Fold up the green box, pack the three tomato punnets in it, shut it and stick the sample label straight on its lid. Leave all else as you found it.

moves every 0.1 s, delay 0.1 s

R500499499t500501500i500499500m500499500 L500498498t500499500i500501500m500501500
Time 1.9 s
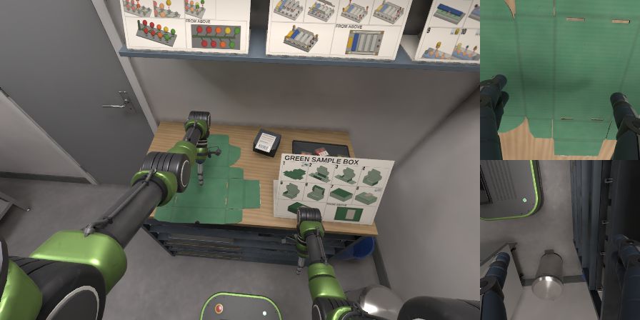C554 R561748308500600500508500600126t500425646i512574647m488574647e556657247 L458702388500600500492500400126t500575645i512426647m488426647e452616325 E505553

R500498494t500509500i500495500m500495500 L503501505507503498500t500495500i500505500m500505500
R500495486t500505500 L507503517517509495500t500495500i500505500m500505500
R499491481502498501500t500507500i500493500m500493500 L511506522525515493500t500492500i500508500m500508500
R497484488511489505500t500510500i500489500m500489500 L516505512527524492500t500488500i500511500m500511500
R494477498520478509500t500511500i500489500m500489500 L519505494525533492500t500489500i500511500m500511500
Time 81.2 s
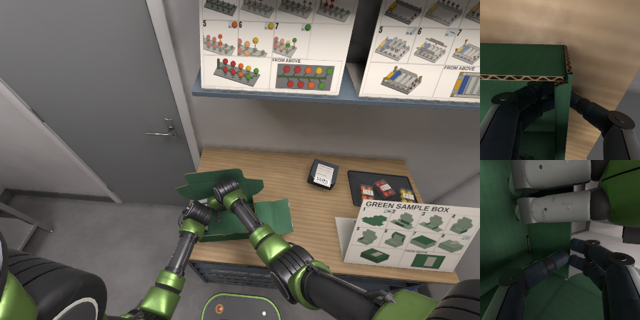C553 R458719346426567501434426488000t500502638i512519647m488517647e533649273 L456732331516598515401516504004t500512641i512490643m488492643e443658241 E505553

R511489498500496500500t500495502i500488496m500490497 Lm500514494
R507483499500495500500t500482506i500498499m500501500
R503479499500495500500t500483508i500504502m500505502 Lt500487495i500513495m500516493
R491480500500496500500t500494505
R479487499t500500502
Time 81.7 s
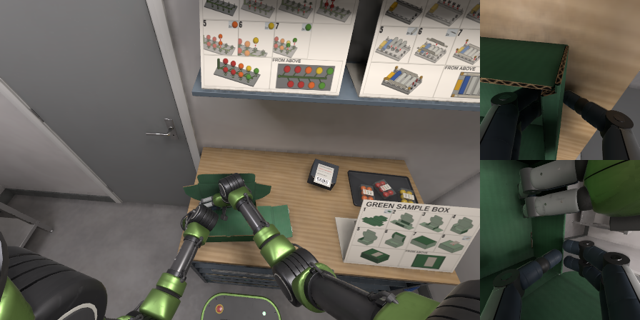C554 R462714345426567496434426484006t500490643i512513645m488513645e536650272 L457732331510597520401510501003t500510640i512490644m488490644e443657239 E505553

R477493499t500503501
R485497499t500504500
Rt500501499i500498499
Rt500507496i500492497m500494498
Rt500502500i500495500m500496500 Lt500488495i500514495m500517492
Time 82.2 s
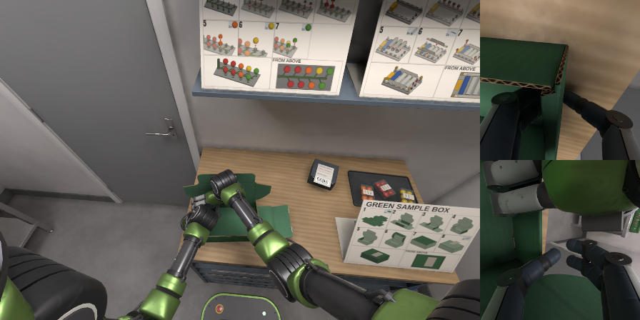C554 R455711345426567495435426483006t500493645i512516647m488515646e532648274 L457732331511597520401511501003t500510641i512490644m488490645e443657239 E505553

Rm500497501
Ri500498501m500498501
Ri500496501m500496501
Ri500495500m500495500
Ri500495500m500495500
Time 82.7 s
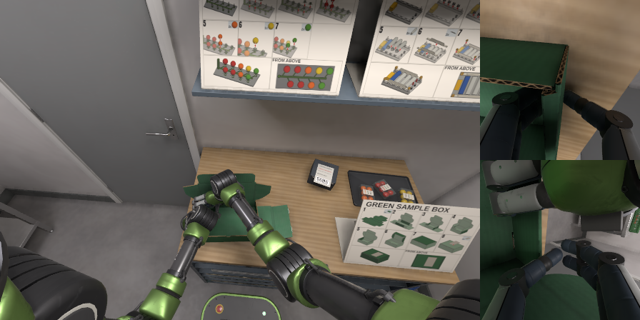C554 R455711345426567495435426483000t500495645i512509647m488509647e532648274 L457732331510597520401510501003t500510641i512490644m488490645e442657239 E505553

Rt500504498i500496498m500496498
Rt500514493i500490495m500490495
Rt500521488i500484492m500484492
Rt500521486i500483491m500483491 Lm500517491
Rt500519488m500484492
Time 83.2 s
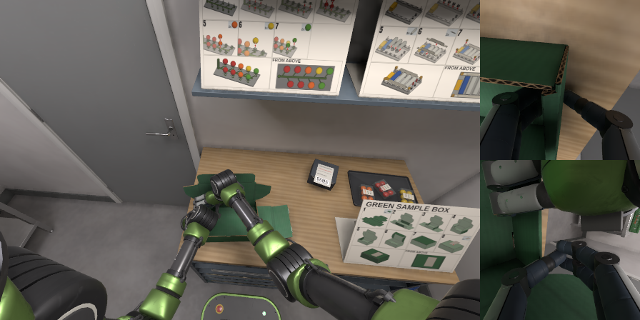C554 R455711345426567495435426483000t500500642i512504645m488504645e532648274 L457732331510597520401510501003t500510641i512490644m488490645e442657239 E505553

R501501499i500485492
R500507499
R500512499500499500500
R500517500 L500504500
R500519500 L501506500
R500521499 L501507499500499500500
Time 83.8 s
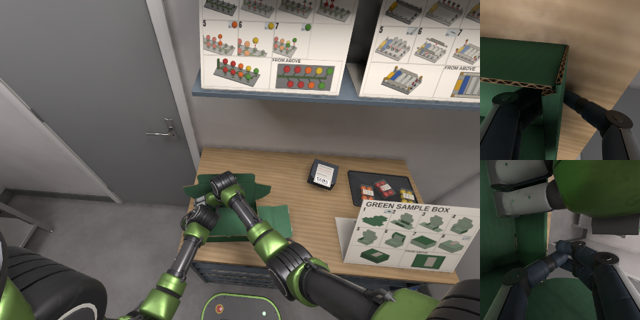C554 R455715345426567494435426483000t500501642i512503645m488503645e531647275 L457732331510597520401510501003t500510641i512490644m488490644e442657239 E505553

R500520499 Lt500492497i500510496m500513493
R500518498t500511493 L500503500498500498500t500496500i500506498m500509495
L500500500496501495500t500498500i500503499m500505497
Rt500505497 L499498501493501493500t500498500i500501500m500501500
L499496501493501493500t500499499i500499501m500498501
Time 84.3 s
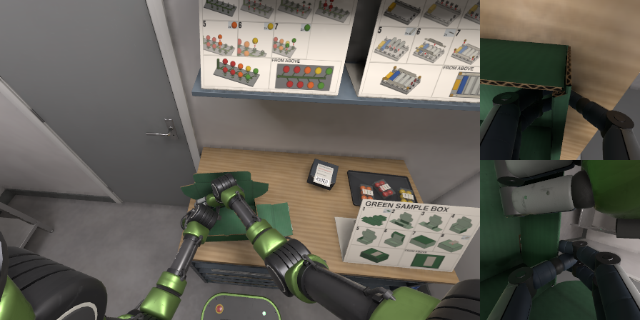C553 R455718347425566495435426482000t500512636i512505645m488503644e530646277 L457732332512597519401512501005t500513642i512491644m488492644e443658241 E505553

L499494501495501495500t500500499i500497500m500497501
L500492501t500502499i500496500m500496500
R502511497 L500494501499500499500t500505500i500493500m500493500
Lt500518502i500480501m500480501
Lt500522503i500476501m500475501
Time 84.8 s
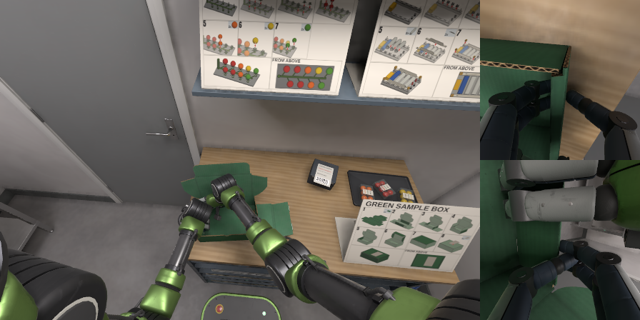C553 R455718346425566495435426482000t500513636i512506645m488503645e530647277 L457730331519597513402519501014t500516642i512485645m488486645e444658242 E505553

Lt500514502i500477500m500483501
Lt500505501i500484499m500493500
Li500493500m500500501
Li500504501
Li500508501
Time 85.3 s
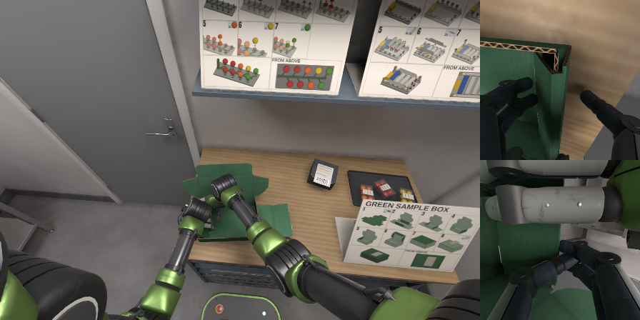C553 R455718346425566495435426482000t500513636i512506645m488503645e530647277 L457730331519597512402519500056t500535645i512458646m488464646e444658242 E505553

L499500500m500502500
Lt500501500i500504500
Li500503500m500502500
Lm500501500
Li500503500
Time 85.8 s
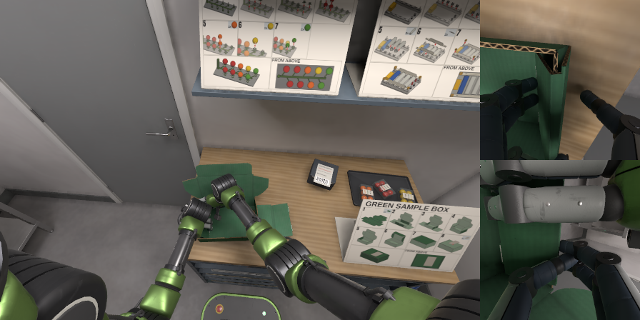C553 R455718346425566495435426482000t500513636i512506645m488503645e530647277 L457730331519597513402519500053t500535645i512464647m488466647e443658242 E505553

hold
Lt500499501i500501500m500502500
R502511497 L501500501500500499500t500490501m500505500
R503511497 L503500501501500498500t500488500i500499500m500507500
L503500501502500498500t500487500i500499500m500501500
